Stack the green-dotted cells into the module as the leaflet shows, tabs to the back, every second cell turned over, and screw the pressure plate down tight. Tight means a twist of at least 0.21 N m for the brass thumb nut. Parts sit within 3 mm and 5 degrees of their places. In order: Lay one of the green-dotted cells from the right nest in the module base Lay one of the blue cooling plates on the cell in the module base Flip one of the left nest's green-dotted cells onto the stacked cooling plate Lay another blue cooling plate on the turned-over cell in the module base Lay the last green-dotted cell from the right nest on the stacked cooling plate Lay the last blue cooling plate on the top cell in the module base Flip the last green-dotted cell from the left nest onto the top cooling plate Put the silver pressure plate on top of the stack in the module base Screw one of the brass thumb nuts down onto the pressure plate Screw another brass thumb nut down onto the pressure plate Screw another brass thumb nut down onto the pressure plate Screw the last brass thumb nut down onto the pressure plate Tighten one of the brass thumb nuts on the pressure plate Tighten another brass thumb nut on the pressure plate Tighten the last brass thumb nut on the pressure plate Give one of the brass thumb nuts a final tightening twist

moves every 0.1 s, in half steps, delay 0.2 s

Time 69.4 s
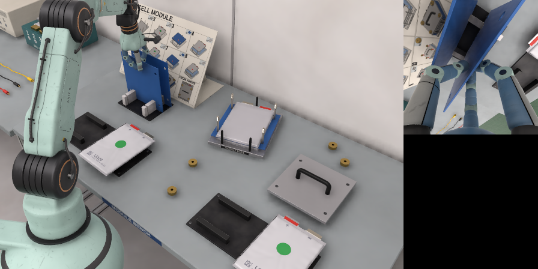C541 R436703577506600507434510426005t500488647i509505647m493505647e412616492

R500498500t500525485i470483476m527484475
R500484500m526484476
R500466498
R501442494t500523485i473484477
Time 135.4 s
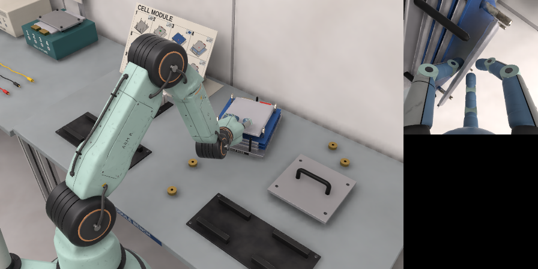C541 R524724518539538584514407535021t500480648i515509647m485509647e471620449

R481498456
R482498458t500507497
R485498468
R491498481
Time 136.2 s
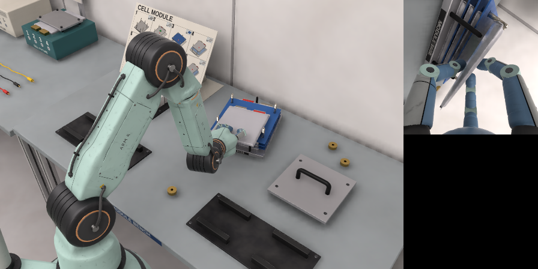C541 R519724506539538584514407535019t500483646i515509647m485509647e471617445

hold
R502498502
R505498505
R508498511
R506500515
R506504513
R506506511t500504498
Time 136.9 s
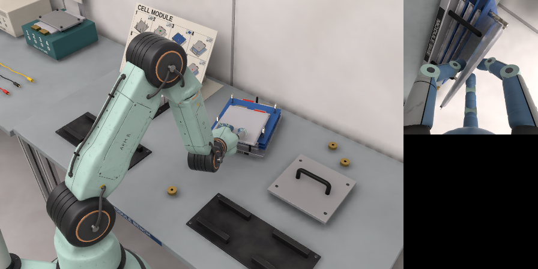C541 R520724508539538584514407535019t500483646i515509647m485509647e471617446

R503508508
R503510504
R503508504
R503508506
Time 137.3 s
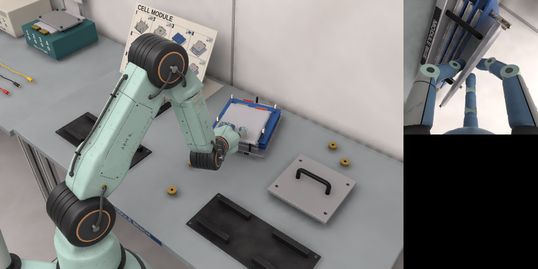C541 R521726510539538584514407535019t500483646i515509647m485509647e472619447

hold
R501506504t500502500i500497500
Rt500501500m500497500
R500504502i501496499
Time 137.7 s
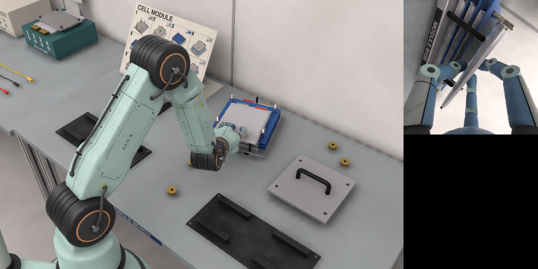C541 R521726511539537584514407535019t500485645i515511647m485511647e473620448

Rt500499500i501495499m500496500
hold
R497500492i501495499m499496499
R489492477i500495499m499496499
R482478460t500499500i500495499
R478460449
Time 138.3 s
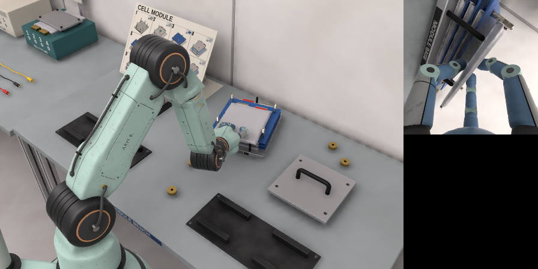C541 R520725509539538584514407535020t500483646i516509646m484509647e472619447

R479452453t500503499i499500500m501500500
R485462466t500506498i499503500m501502500
R491476481i500503501
R497488492t500507498i500502501
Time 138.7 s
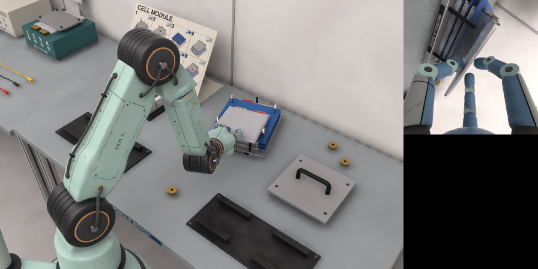C541 R516717499539538584514407535021t500478648i515507646m485507646e466611439

Rt500508497
Rt500508497
Rt500508497
R500500500t500508497
R500504502t500508497
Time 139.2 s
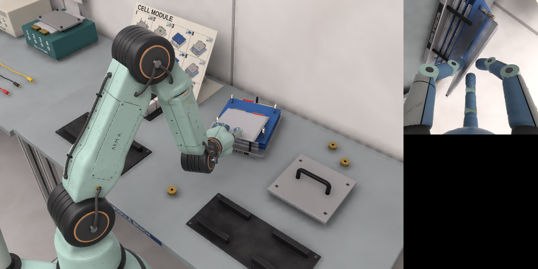C541 R516716499539538584514407535020t500481647i515509647m485508646e465609438

R499506506
R500506510
R501508510t500506497
R502508512
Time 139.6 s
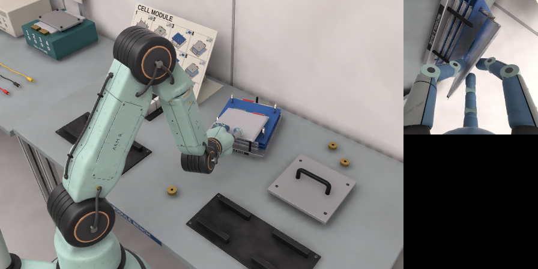C541 R516717500539538584514407535018t500483647i515509647m485508646e466611439

R502506512t500505497
R502506512
R502506514t500504498
R504506514
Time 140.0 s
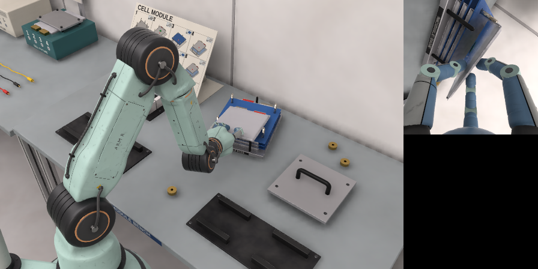C541 R516719502539538584514407535018t500484646i515509647m485509646e467612441

R503504510
R501502508
Rt500503499
R500500502
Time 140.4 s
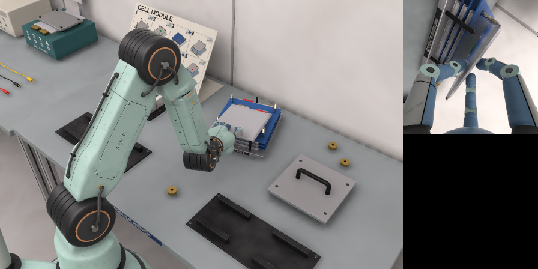C541 R517720505539538584514407535018t500484646i515509647m485509646e468614443

hold
hold
R502502502
R505504505
R507506507
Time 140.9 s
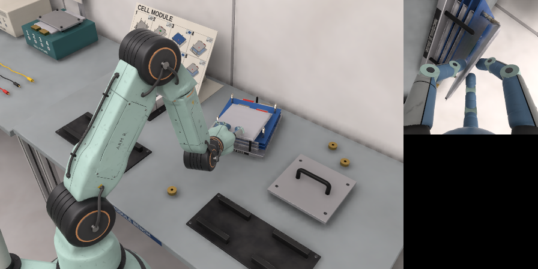C541 R517721505539538584514407535019t500483646i515509647m485509646e468614443

R507506509t500503499
R508506511
R506508513
R506508515
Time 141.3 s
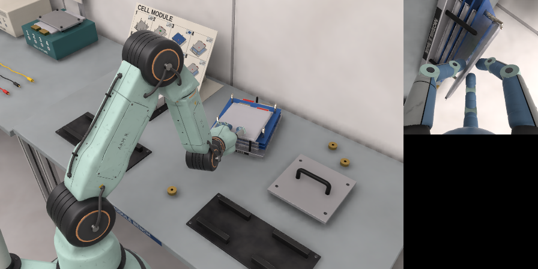C541 R519722507539538584514407535019t500482647i515509647m485509646e470616445

R506506515
R506506513t500504498
R506506511
R503504510
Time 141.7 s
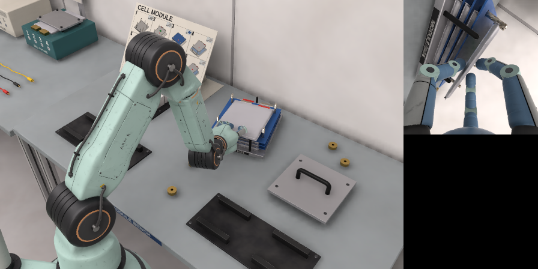C541 R520724510539538584514407535019t500482647i515509647m485509646e471618447

R501502506t500505498
R500500502
hold
R500498500
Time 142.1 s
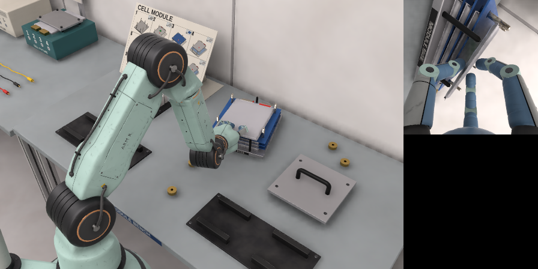C541 R521725512539538584514407535019t500482647i515509647m485509646e471619448

hold
Rt500499498i505503499m494503500
Rt500495498i507504499m492504500
Rt500494498i507504500
Rt500495499
Rt500497501
hold
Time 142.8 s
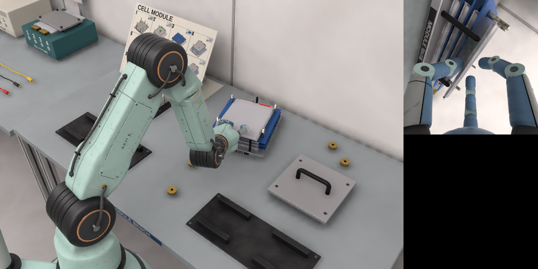C541 R521725512539538584514407535033t500476645i521512646m478512646e471619448

hold
Rt500500501
hold
R500502500
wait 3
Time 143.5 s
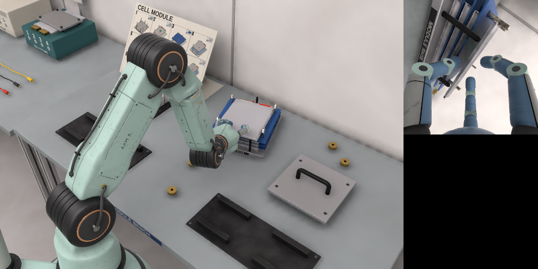C541 R520725512539538584514407535036t500474647i522513647m477513646e471619448

R497500492
R495498482
R492496477
R492494477
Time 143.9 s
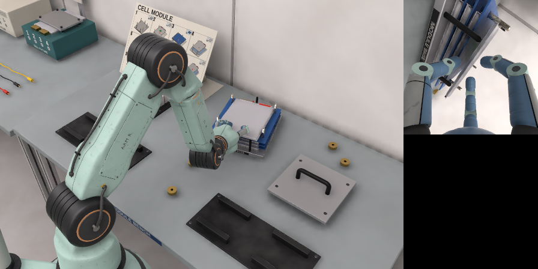C541 R520725510539538584514407535036t500474647i522513647m477513646e471618447

R496490484
R501486494
R502488502
R503492510
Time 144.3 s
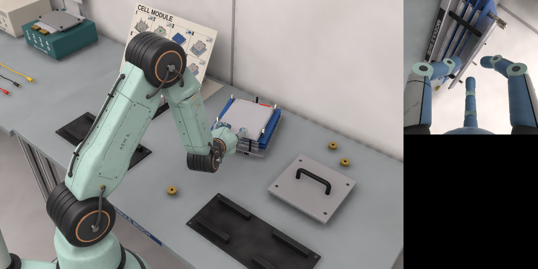C541 R519723506539538584514407535036t500474647i522513647m477513646e470616445

R506496515
R509500517
R506504515
R506508513
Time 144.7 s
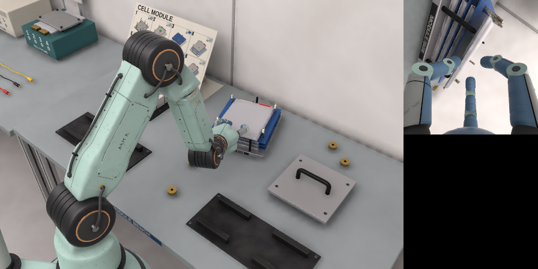C541 R520722509539538584514407535036t500474647i522513647m477513646e470616445

R505510509
R503510508
R503510506
R501508506
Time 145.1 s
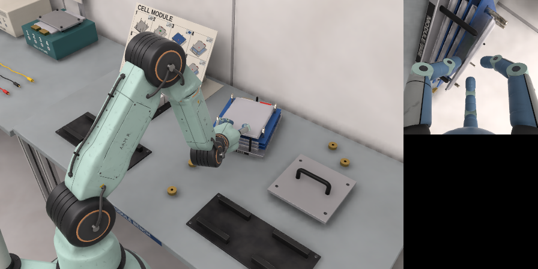C541 R521724511539538584514407535036t500474647i522513647m477513646e471618447

R501506504
hold
R502500502
hold
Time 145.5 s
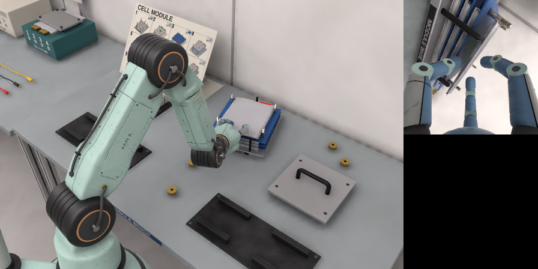C541 R521725512539538584514407535036t500474647i522513647m477513646e471619448

R500500500
hold
R498498498
R491494483
R485488466
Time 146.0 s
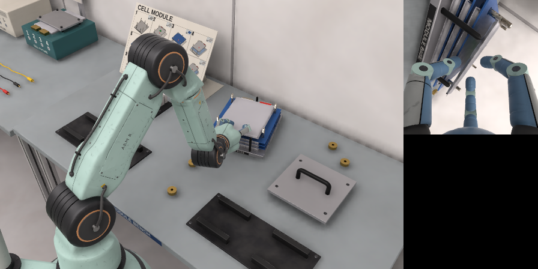C541 R522725512539538584514407535036t500474647i522513647m477513646e472619448

R479474455
R478464451
R482468462
R490476475
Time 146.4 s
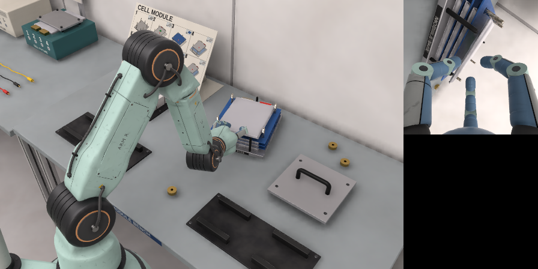C541 R517719503539538584514407535036t500474647i522513647m477513646e468613442

R496488488
hold
R500500500
hold
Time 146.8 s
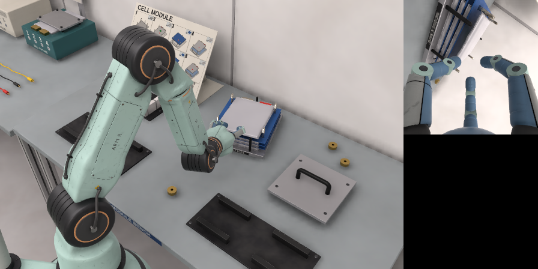C541 R516716500539538584514407535036t500474647i522513647m477513646e466610439

R500502502
R506506513
R510512525
R513518530
R515518534
R515514530
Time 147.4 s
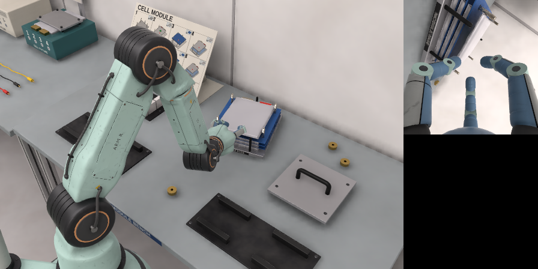C541 R517718503539538584514407535036t500474647i522513647m477513646e467612442

R509510523
R506506515
R506502513
R506500511
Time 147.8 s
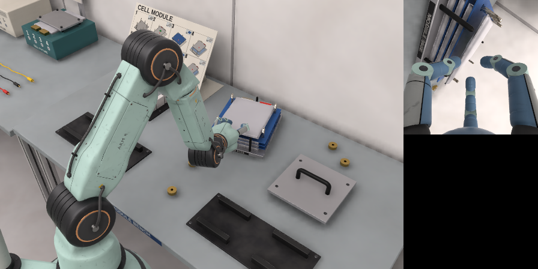C541 R520721509539538584514407535036t500474647i522513647m477513646e469615445

R506500511
R503500508
R501502504
R500500502
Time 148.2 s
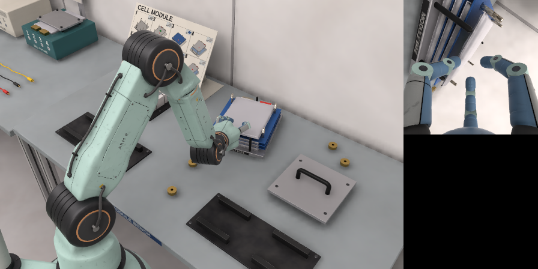C541 R521721512539538584514407535036t500474647i522513647m477513646e469616446

hold
hold
hold
R499502496
R497506492
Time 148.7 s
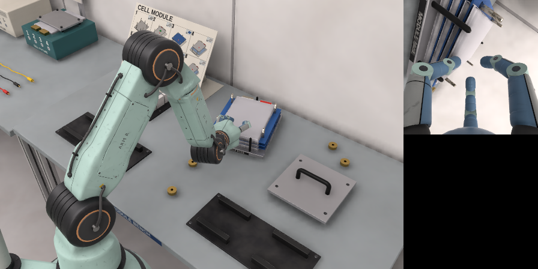C541 R521721512539538584514407535036t500474647i522513647m477513646e469616446

R497510492
R499512494
R500512498
R502510502
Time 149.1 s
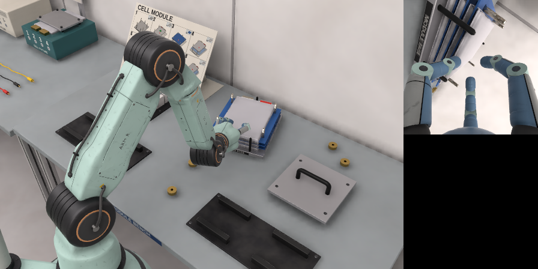C541 R521723511539538584514407535036t500474647i522513647m477513646e470617446

R503508506
R503504508
R503502506
hold
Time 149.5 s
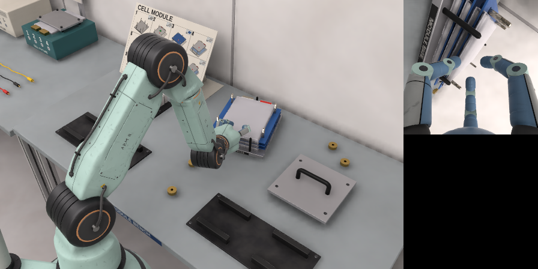C541 R521725511539538584514407535036t500474647i522513647m477513646e471619447

hold
R494492487
R485482470
R479472455
R478464449
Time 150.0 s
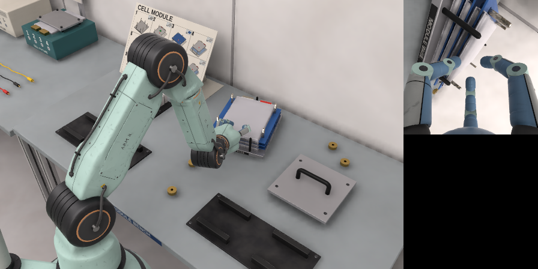C541 R521724510539538584514407535036t500474647i522513647m477513646e471618447

R482470458
R490480475
R497490490
hold
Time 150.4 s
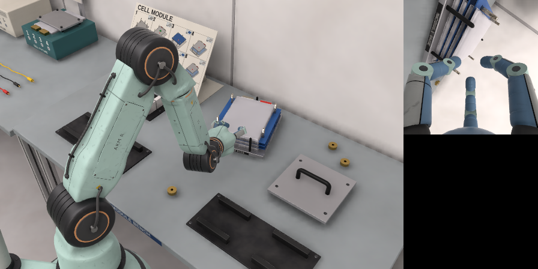C541 R516717500539538584514407535036t500474647i522513647m477513646e466610439

hold
R470488504490502501500t500494500i505503500m495503500
R436476508476502504500t500488500i511506500m490506500
R407464512468500505500
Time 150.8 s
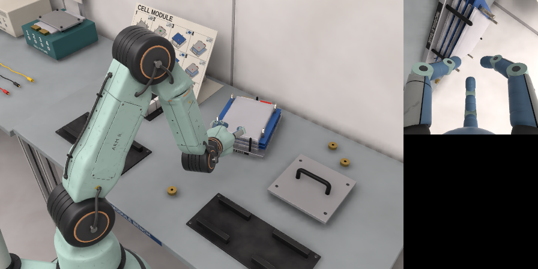C541 R515716499539539583515408536036t500474647i522513647m477513646e462608438

R391460514463500508500
R386458511461496508500
R386456509461490508500
R384454511457486509500
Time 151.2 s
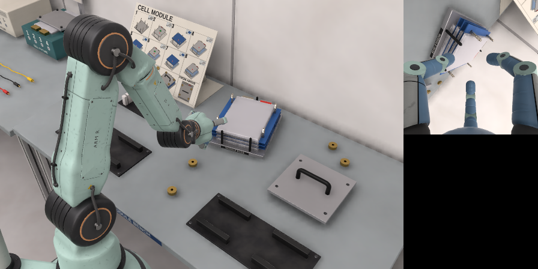C541 R494709502537559571518420557059t500462647i533519647m468518646e437595424

R387456515456482507500
R383458518455480507500
R378462520455482511500
R380460522454490517500
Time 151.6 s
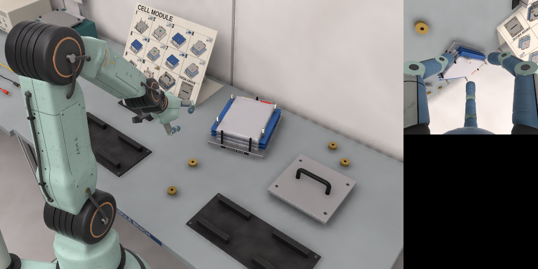C541 R470699503528581552514443581060t500462647i533519647m467519646e427592409

R386460519453496523500
R392462518452498527500
R401464517456500527500
R429476513466500519500
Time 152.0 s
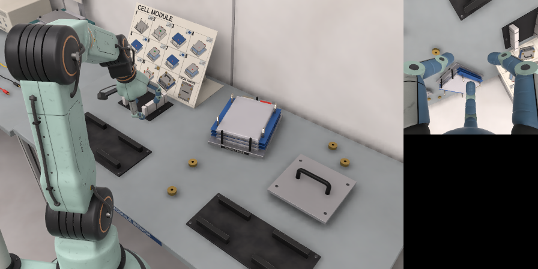C541 R443691506513597523514476596060t500462647i533519647m467519646e428593416

R459488510478498513500
R481494507489500508500
hold
hold
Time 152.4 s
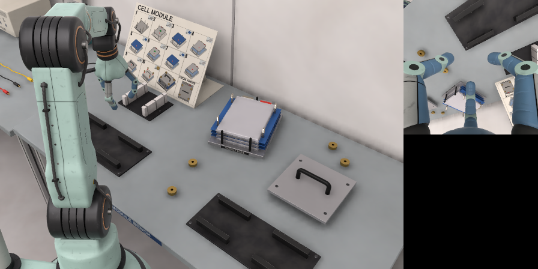C541 R429686508501600501515499599060t500462647i533519647m467519646e428595425

hold
hold
hold
R502502502
hold
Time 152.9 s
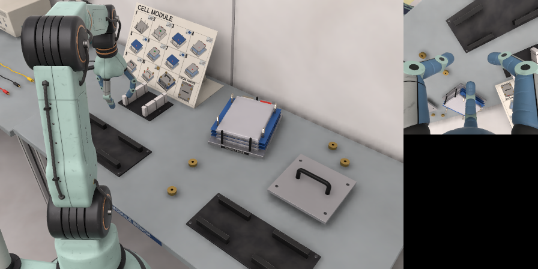C541 R429686508500600500516500599060t500462647i533519647m467519646e428595425

hold
hold
R500506498
R500518498498500500500e500518500
R500534498e500538500
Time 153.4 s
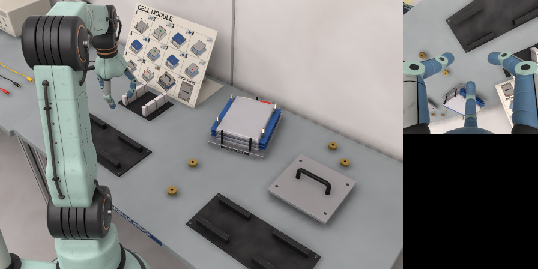C541 R429686508500600500516500599060t500462647i533519647m467519646e428595425

R500546498e500548500
R500548500e500544500
R500546502e500542502
R500544502e500540500
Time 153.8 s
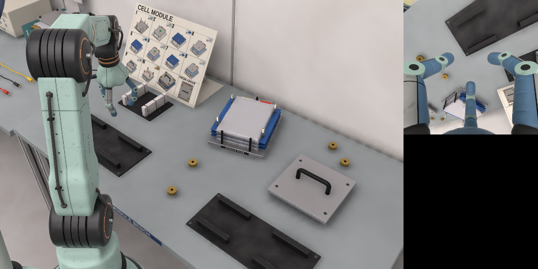C541 R429696507500600500516500599060t500462647i533519647m467519646e428604426

R500540500e500540500
R500538500e500540500
R500532502e501538496
R500518502e501528494
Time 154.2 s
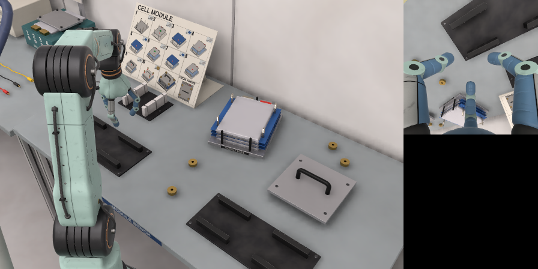C541 R429704508500600499516501599060t500462647i533519647m467519646e429611426

R500504500
hold
hold
hold
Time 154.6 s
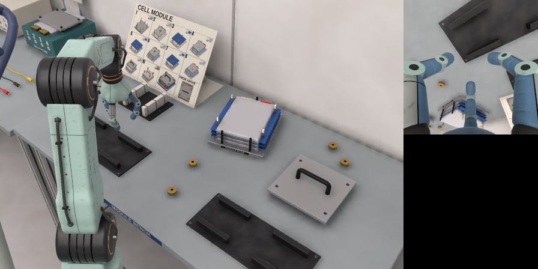C541 R429707508500600500516500599060t500462647i533519647m467519646e429617426

hold
B502500496
B505499486
B510497472
B515495458
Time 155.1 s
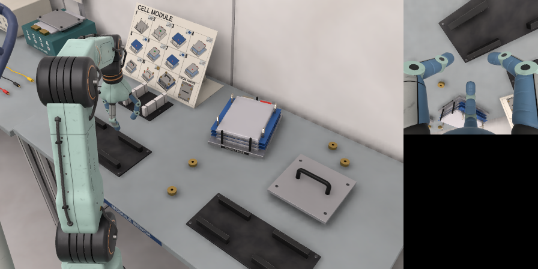C541 R430707508500600500516500599060t500462647i533519647m467519646e429617427

B519494447
B522493438
B524493431
B526492427
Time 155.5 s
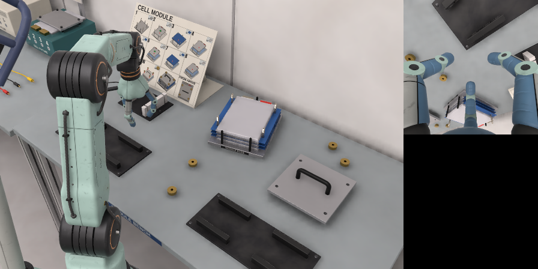C541 R448707513500600500530500595060t500462647i533519647m467519646e436617433

B526492427
B525492430
B522492436
B519493444
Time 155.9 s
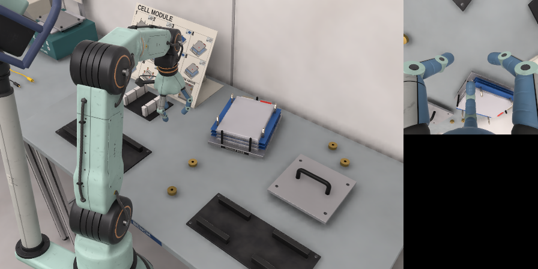C541 R477708517500600500550501587060t500462647i533519647m467519646e448617441

B516495454
B512497466
B507498480
hold
